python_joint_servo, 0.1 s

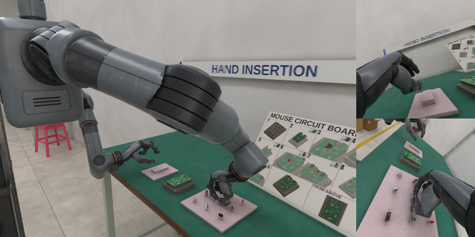R joints 35 71 -62 93 119 -44 -76, 488 -281 18, 0 5 -100, 20 98 5, 3, tips 17 31 107, 25 57 109, 6 44 71, -13 40 63. L joints 32 39 -106 94 -67 -95 148, 425 49 76, 84 -24 -49, -54 -21 -82, 26, tips 17 -26 124, 25 -68 125, 6 -68 124, -13 -41 66. Torso joints 735. Base. Camera -1 -754 460, 55 80 -24, 82 -57 0
right.servo_j([0.616, 1.243, -1.090, 1.618, 2.071, -0.774, -1.322])
right.gripper.move(0.003)
right.move_thumb(0.017, 0.031, 0.107)
right.move_index(0.025, 0.057, 0.109)
right.move_middle(0.006, 0.044, 0.071)
right.move_ring(-0.013, 0.040, 0.063)
left.servo_j([0.563, 0.684, -1.842, 1.634, -1.178, -1.650, 2.590])
left.gripper.move(0.026)
left.move_thumb(0.017, -0.026, 0.124)
left.move_index(0.025, -0.068, 0.125)
left.move_middle(0.006, -0.068, 0.124)
left.move_ring(-0.013, -0.041, 0.066)
torso.move(0.735)
base.move(0.000, 0.000, 0.000)

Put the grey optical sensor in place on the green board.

right.servo_j([0.635, 1.273, -1.104, 1.651, 2.085, -0.769, -1.308])
right.gripper.move(0.000)
right.move_thumb(0.018, 0.033, 0.107)
right.move_index(0.025, 0.054, 0.108)
right.move_middle(0.006, 0.044, 0.070)
right.move_ring(-0.013, 0.041, 0.062)
left.servo_j([0.562, 0.682, -1.842, 1.629, -1.178, -1.650, 2.593])
left.move_middle(0.006, -0.068, 0.125)
torso.move(0.737)
